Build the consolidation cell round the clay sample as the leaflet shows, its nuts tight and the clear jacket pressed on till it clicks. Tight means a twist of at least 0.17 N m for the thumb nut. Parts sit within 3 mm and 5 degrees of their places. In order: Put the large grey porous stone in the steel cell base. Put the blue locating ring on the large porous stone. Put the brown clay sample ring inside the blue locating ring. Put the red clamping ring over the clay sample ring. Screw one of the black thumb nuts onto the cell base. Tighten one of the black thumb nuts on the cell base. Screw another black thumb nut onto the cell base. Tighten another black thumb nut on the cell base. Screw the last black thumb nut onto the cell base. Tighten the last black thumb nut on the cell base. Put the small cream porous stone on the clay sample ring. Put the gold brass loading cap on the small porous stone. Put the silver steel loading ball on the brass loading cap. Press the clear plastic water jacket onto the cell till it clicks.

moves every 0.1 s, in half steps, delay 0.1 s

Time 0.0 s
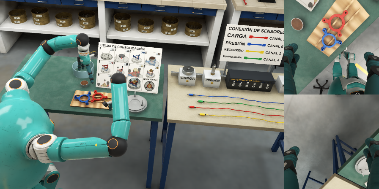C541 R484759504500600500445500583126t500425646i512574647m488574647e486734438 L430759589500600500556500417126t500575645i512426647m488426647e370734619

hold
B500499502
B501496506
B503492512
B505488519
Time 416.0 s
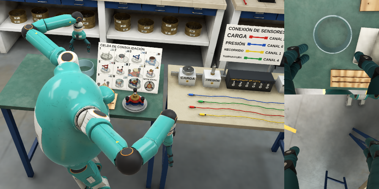C541 R539771460500600500457500590126t500425646i512574647m488574647e500703397 L409765662499600500600501491092t500555646i512446647m488446646e349709619

L501570502
L501558502
L499546503
L501536502
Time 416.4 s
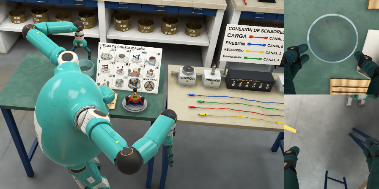C541 R539771460500600500457500590126t500425646i512574647m488574647e500703397 L409780663499600500600501490092t500555646i512446647m488446646e349710620

L503526501
L503516501
hold
hold
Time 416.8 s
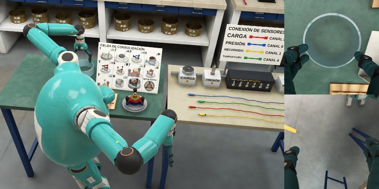C541 R539771460500600500457500590126t500425646i512574647m488574647e500703397 L409785663499600500600501491092t500555646i512446647m488446646e350709621

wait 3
Lt500507500i500493500m500493500
Lt500521496i500478496m500477496
Lt500537487i500464489m500466490
Lt500539481i500463485m500459483
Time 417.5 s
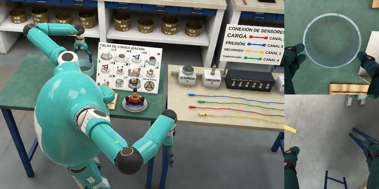C541 R539771460500600500457500590126t500425646i512574647m488574647e500703397 L409785663499600500600501491116t500567644i512434646m488434646e350709621

Lt500528483i500470484m500470484
Lt500515489
hold
Lt500508493
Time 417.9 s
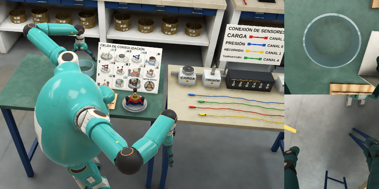C541 R539771460500600500457500590126t500425646i512574647m488574647e500703397 L409785663499600500600501491126t500596631i512399630m488400630e350709621

Lm500497498
L500506500e498508501
L498524501
L498538504
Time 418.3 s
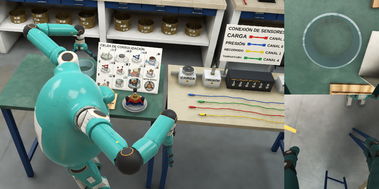C541 R539771460500600500457500590126t500425646i512574647m488574647e500703397 L409786663499600501600501491126t500602626i512398629m488398628e350710621

L499544503
L501540502
L500532500
L500522500
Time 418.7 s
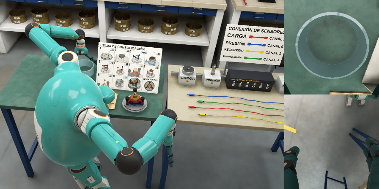C541 R539771460500600500457500590126t500425646i512574647m488574647e500703397 L409795663499600500600501491126t500602626i512398629m488397628e352710623

L500516500e508490504
L500512500
L500508500
L500504500
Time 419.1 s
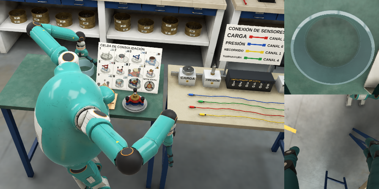C541 R539771460500600500457500590126t500425646i512574647m488574647e500703397 L409798663499600500600501491126t500602626i512398629m488397628e354708625

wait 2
Lt500498502i500502502m500502502
Lt500495505i500506504m500506504
hold
Lt500495504
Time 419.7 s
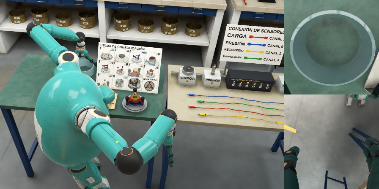C541 R539771460500600500457500590126t500425646i512574647m488574647e500703397 L409799663499600500600501491126t500600627i512400630m488399630e354708625

Lt500494505i500504502m500505502
Lt500494505i500504502m500505502
Li500504502m500505503
Lt500495504i500504503m500506504
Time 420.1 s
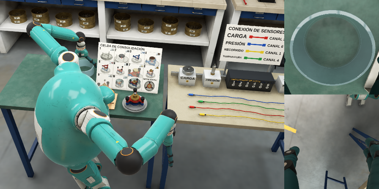C541 R539771460500600500457500590126t500425646i512574647m488574647e500703397 L409799663499600500600501491126t500594633i512406634m488406634e354708625

Lt500494504i500504503m500505504
Lt500494504i500506504m500505504
Lt500495504i500507505m500505504
Lt500496503i500506504m500505504
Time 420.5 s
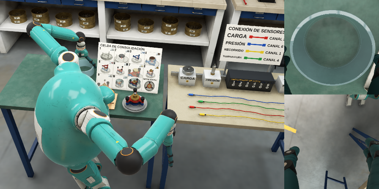C541 R539771460500600500457500590126t500425646i512574647m488574647e500703397 L409799663499600500600501491126t500587638i512411637m488412638e354708625

Lt500501500i500505504m500506504
Lt500501499i500506504m500506504
Li500506504m500507504
Li500504502m500501500
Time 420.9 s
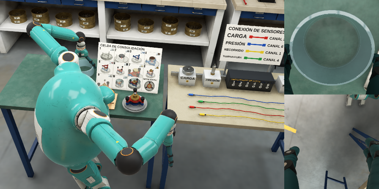C541 R539771460500600500457500590126t500425646i512574647m488574647e500703397 L409799663499600500600501491126t500587639i512417642m488417642e354708625

Lt500493504i500504502m500504502
Lt500487507i500507503m500507503
Lt500483508i500511504m500511504
hold
Li500512505m500512505
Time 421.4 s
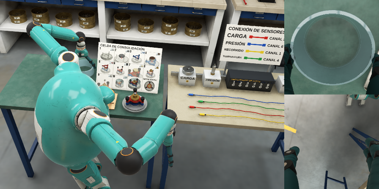C541 R539771460500600500457500590126t500425646i512574647m488574647e500703397 L409798663499600501600501491126t500585640i512419643m488420643e354708625

hold
Li500512505
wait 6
Lt500485506i500514505m500514505
L499498503t500483507i500515506m500515506
L499494503
L500492500
L500488500
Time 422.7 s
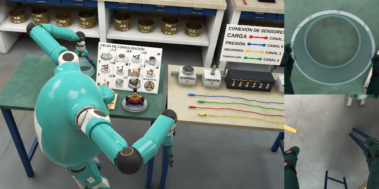C541 R539771460500600500457500590126t500425646i512574647m488574647e500703397 L409798664499600500600501491126t500584640i512420643m488420643e354708625

L500486500
L500488500
L500490500
L502492499
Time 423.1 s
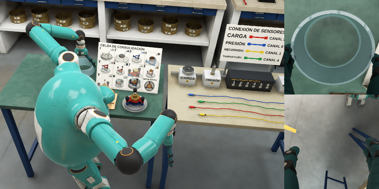C541 R539771460500600500457500590126t500425646i512574647m488574647e500703397 L409796664499600501600501491126t500584640i512420643m488420643e353708624

L502494499
L500496500
hold
hold
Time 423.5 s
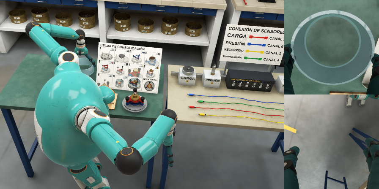C541 R539771460500600500457500590126t500425646i512574647m488574647e500703397 L409794664499600500600501491126t500584640i512420643m488420643e353708623

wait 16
L500494500
L500490500
L499484498
L497478499
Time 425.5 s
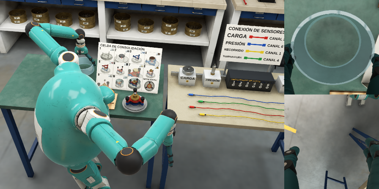C541 R539771460500600500457500590126t500425646i512574647m488574647e500703397 L409793664499600501600501491126t500584640i512420643m488420643e353708623

L497470499
L497462499
L499454498
L499448498e488502489
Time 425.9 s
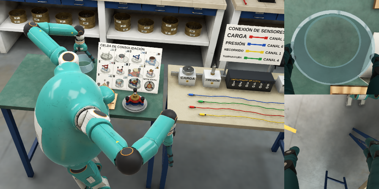C541 R539771460500600500457500590126t500425646i512574647m488574647e500703397 L409786663499600501600501491126t500584640i512420643m488420643e351707621

L498440497
L497434495
L493434490
L495434486e491504487
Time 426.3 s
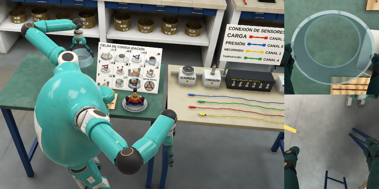C541 R539771460500600500457500590126t500425646i512574647m488574647e500703397 L408772662499600501600501491126t500584640i512420643m488420643e349707618

L498436480500498500500
L499436477
L498436472
L500438471498498501500e495500496
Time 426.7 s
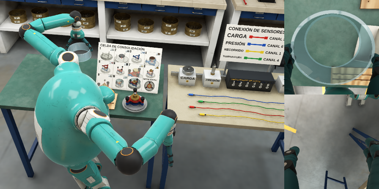C541 R539771460500600500457500590126t500425646i512574647m488574647e500703397 L407758658499600501600501491126t500584640i512420643m488420643e347707615

L504440471
L508440470
L513444469
L519446468500498500500
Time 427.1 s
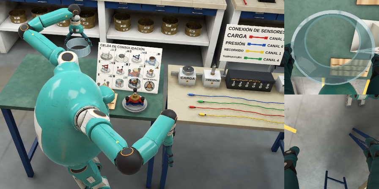C541 R539771460500600500457500590126t500425646i512574647m488574647e500703397 L408745651499600501600501492126t500584640i512420643m488420643e346706615

L525450466
L532458461e519496524
L540470460497498499500
L549480462t500484507i500515506m500515506
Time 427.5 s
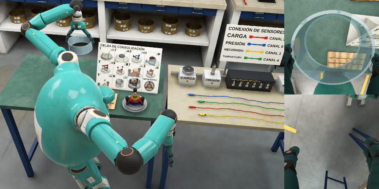C541 R539771460500600500457500590126t500425646i512574647m488574647e500703397 L414735643499600501600501493126t500584640i512420643m488420643e349705618

L554486465500498500500
L556490469500498500500
L559492469
L560494471500498500500
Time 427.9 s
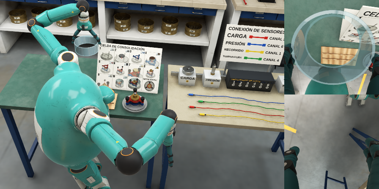C541 R539771460500600500457500590126t500425646i512574647m488574647e500703397 L426732636499600501600502495126t500585640i512421644m488421644e356702625

L562496470
L562494470499498498500
L561494468499498498500
L558498467
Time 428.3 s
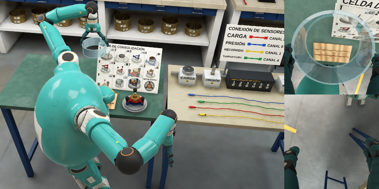C541 R539771460500600500457500590126t500425646i512574647m488574647e500703397 L439731629499600501600501497126t500585640i512421644m488421644e369699634

L558502467500498500500
L558504467
L558504467
L558506467499498498500
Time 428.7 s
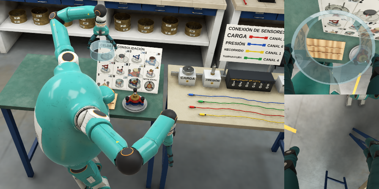C541 R539771460500600500457500590126t500425646i512574647m488574647e500703397 L452732622498600501600502498126t500585640i512421644m488421644e384699642

L557510466
L554512463500498500500e570496513
L555514464
L558516467
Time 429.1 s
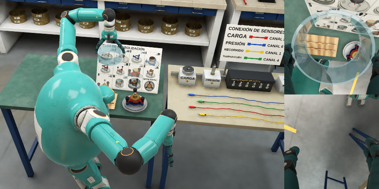C541 R539771460500600500457500590126t500425646i512574647m488574647e500703397 L464734614498600501600502499126t500585640i512421644m488421644e400699646

L557520466
L554516465499498498500
L550516463
L550518460
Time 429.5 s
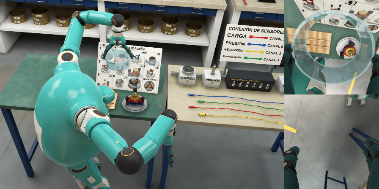C541 R539771460500600500457500590126t500425646i512574647m488574647e500703397 L477738606498600500600502500126t500585640i512421644m488421644e416699647

L549518459
L548520457502498499500
L545522457e562500484
L543524456
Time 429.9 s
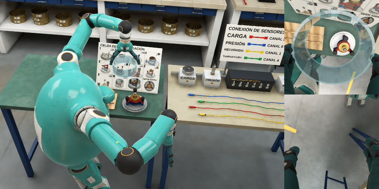C541 R539771460500600500457500590126t500425646i512574647m488574647e500703397 L487743597499600501600501501126t500585640i512421644m488421644e431701645

L542526459
L543530460
L540538463
L533544467
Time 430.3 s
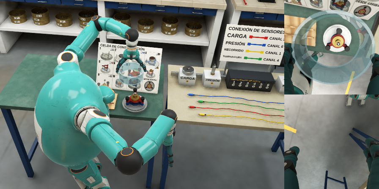C541 R539771460500600500457500590126t500425646i512574647m488574647e500703397 L497749588499600501600501501126t500585640i512421644m488421644e444702640

L527550472
L520554476
L511556485
L505552494
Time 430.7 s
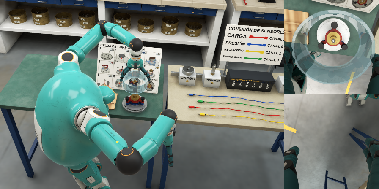C541 R539771460500600500457500590126t500425646i512574647m488574647e500703397 L502761582499600501600501501126t500585640i512421644m488421644e453708637

L502546499
L501542497e504514502
L501532497
L502522499
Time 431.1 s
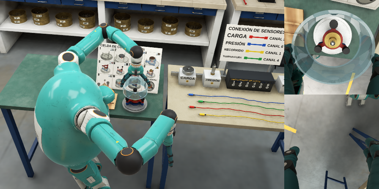C541 R539771460500600500457500590126t500425646i512574647m488574647e500703397 L503771582499600501600501501126t500585640i512421644m488421644e454713638

L500514500
L500512500
Lt500483507m500513504
hold
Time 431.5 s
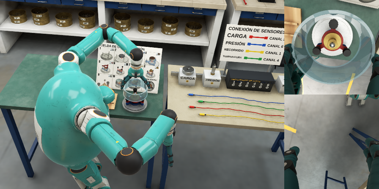C541 R539771460500600500457500590126t500425646i512574647m488574647e500703397 L503774582499600501600501501126t500585640i512421644m488421644e455714638

hold
L498500501
L497506499
L497510499
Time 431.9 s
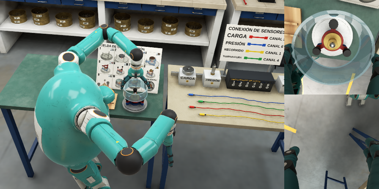C541 R539771460500600500457500590126t500425646i512574647m488574647e500703397 L503774582499600501600501501126t500585640i512421644m488421644e455715638

L499510498
L500508500
L502508499
L502510499
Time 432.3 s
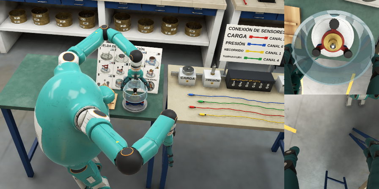C541 R539771460500600500457500590126t500425646i512574647m488574647e500703397 L503777582499600501600501501126t500585640i512421644m488421644e455716638

L500510500
L500510500
L499512498
L499512498
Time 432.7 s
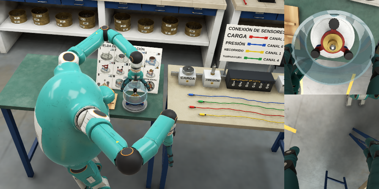C541 R539771460500600500457500590126t500425646i512574647m488574647e500703397 L503779581499600501600501501126t500585640i512421644m488421644e455717638

L500510500
L500510500
L500512500
L500512500
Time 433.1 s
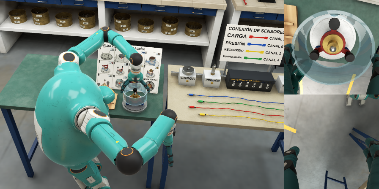C541 R539771460500600500457500590126t500425646i512574647m488574647e500703397 L503782581499600501600501501126t500585640i512421644m488421644e455719638

L500510500
L500510500
L500510500i500513504m500514505
L500510500
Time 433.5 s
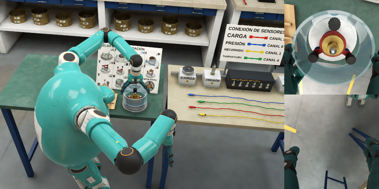C541 R539771460500600500457500590126t500425646i512574647m488574647e500703397 L503784581499600501600501501126t500585640i512421644m488421644e455720638

L500510500
L500510500
L500510500
L500510500
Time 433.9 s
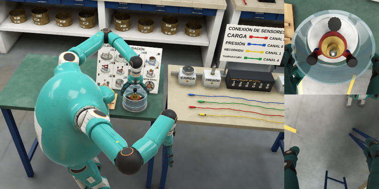C541 R539771460500600500457500590126t500425646i512574647m488574647e500703397 L503787581499600501600501501126t500585640i512421643m488421644e456721638

L500510500
L500510500
L498510501
L498510501
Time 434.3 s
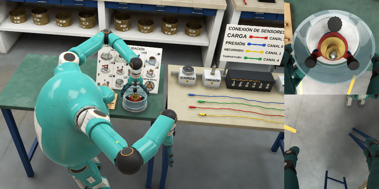C541 R539771460500600500457500590126t500425646i512574647m488574647e500703397 L503789581499600501600501501126t500585640i512421643m488421644e456723638

L500510500
L500508500
L500504500
hold
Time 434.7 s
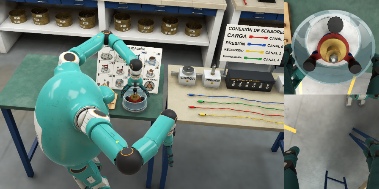C541 R539771460500600500457500590126t500425646i512574647m488574647e500703397 L503791581499600501600501501126t500585640i512421643m488421644e456724638

hold
L500500500
L502504499
L502506499
L502506499
L500504500
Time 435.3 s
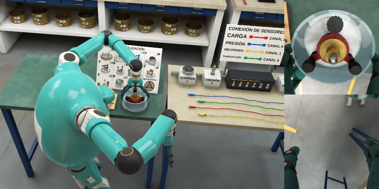C541 R539771460500600500457500590126t500425646i512574647m488574647e500703397 L503792581499600501600501501126t500585640i512421643m488421644e456725638

hold
L499502498
L499502498
L500502500
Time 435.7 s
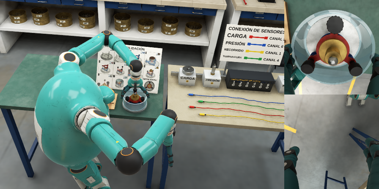C541 R539771460500600500457500590126t500425646i512574647m488574647e500703397 L503793581499600501600501501126t500585640i512421643m488421644e456725638

L500502500
L500502500
L500502500
L500502500
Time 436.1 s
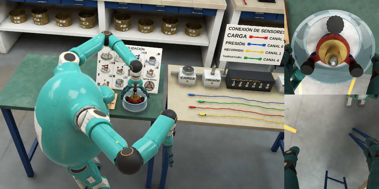C541 R539771460500600500457500590126t500425646i512574647m488574647e500703397 L503794581499600501600501501126t500585640i512421643m488421644e456726638

L499502498
L499504498
hold
L500498500
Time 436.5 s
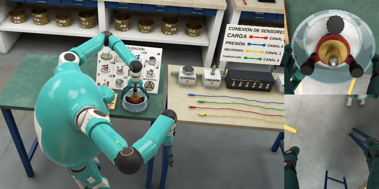C541 R539771460500600500457500590126t500425646i512574647m488574647e500703397 L503794581499600501600501501126t500585640i512421643m488421644e456726638

L500496500
L501496497
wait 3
L501494497i500514505
hold
L501496497
L500498500
hold
L502500499
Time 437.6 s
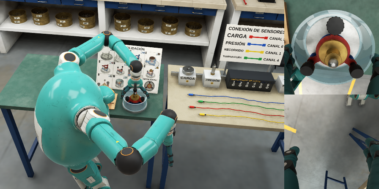C541 R539771460500600500457500590126t500425646i512574647m488574647e500703397 L503794582499600501600501501126t500585640i512421643m488421644e456726638

hold
L500502500
hold
hold
L502504499
hold
L501506497
hold
L499506498
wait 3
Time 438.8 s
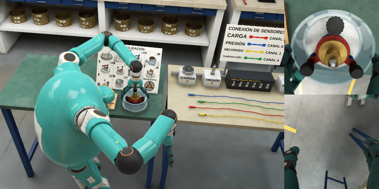C541 R539771460500600500457500590126t500425646i512574647m488574647e500703397 L503794582499600501600501501126t500585640i512421643m488421643e456726638

L499504498
hold
L499502498
L499500498
L500498500
hold
L502496499
hold
L502494499
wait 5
L501496497
L501498497
L499500498
L499502498t500485507i500515506
hold
hold
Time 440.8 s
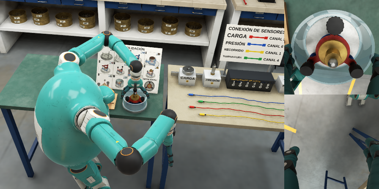C541 R539771460500600500457500590126t500425646i512574647m488574647e500703397 L503794582499600501600501501126t500585640i512421644m488421643e456726638

Lt500492504i500508503m500507503
Lt500499500i500500499m500499500
Lt500501499i500498499m500498499
L500502500t500502498i500497498m500497498
Lt500504497i500497497m500497497
Lt500507494i500492494m500492494
Lt500514488i500482489m500482489
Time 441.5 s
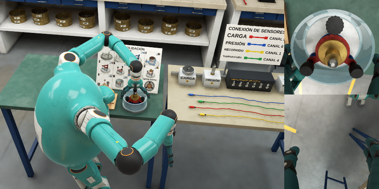C541 R539771460500600500457500590126t500425646i512574647m488574647e500703397 L503794582499600501600501501126t500587638i512418641m488418642e456726638

Lt500513489i500481489m500481489
Lm500486491
hold
hold
